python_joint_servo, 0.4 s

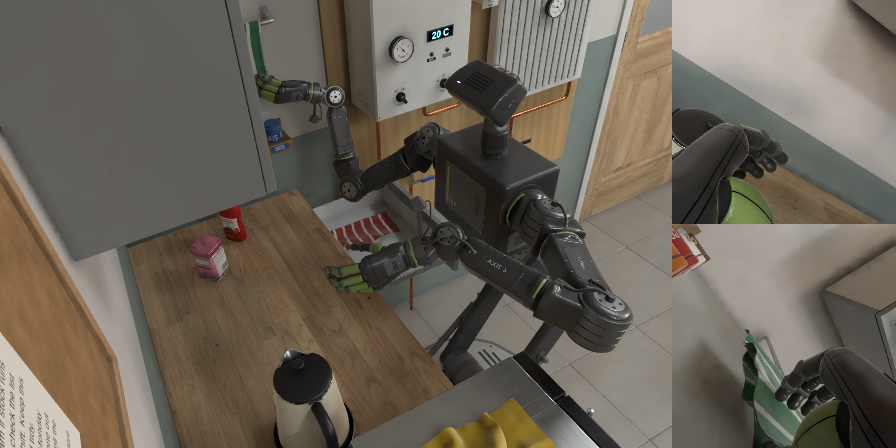R joints 41 33 49 116 47 -68 -126, 413 -603 1370, 53 -74 42, 81 58 1, 38, tips 15 21 124, 21 73 125, 4 73 125, -13 74 122, -27 76 109. L joints 106 64 -88 131 45 -50 142, 500 119 1254, 44 -83 -34, -88 -47 0, 73, tips 15 -3 124, 21 -91 125, 4 -91 125, -13 -91 122, -27 -93 108. Torso joints 460. Base. Camera 803 876 2002, -28 -73 -62, -90 43 -9
right.servo_j([0.708, 0.570, 0.857, 2.033, 0.817, -1.189, -2.196])
right.gripper.move(0.038)
right.move_thumb(0.015, 0.021, 0.124)
right.move_index(0.021, 0.073, 0.125)
right.move_middle(0.004, 0.073, 0.125)
right.move_ring(-0.013, 0.074, 0.122)
right.move_little(-0.027, 0.076, 0.109)
left.servo_j([1.845, 1.125, -1.528, 2.278, 0.784, -0.868, 2.479])
left.gripper.move(0.073)
left.move_thumb(0.015, -0.003, 0.124)
left.move_index(0.021, -0.091, 0.125)
left.move_middle(0.004, -0.091, 0.125)
left.move_ring(-0.013, -0.091, 0.122)
left.move_little(-0.027, -0.093, 0.108)
torso.move(0.460)
base.move(0.000, 0.000, 0.000)

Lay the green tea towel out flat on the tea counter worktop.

right.servo_j([0.715, 0.576, 0.848, 2.001, 0.820, -1.169, -2.211])
right.gripper.move(0.033)
right.move_thumb(0.015, 0.024, 0.124)
right.move_index(0.021, 0.070, 0.125)
right.move_middle(0.004, 0.070, 0.125)
right.move_ring(-0.013, 0.071, 0.122)
right.move_little(-0.027, 0.073, 0.109)
left.move_ring(-0.013, -0.092, 0.122)
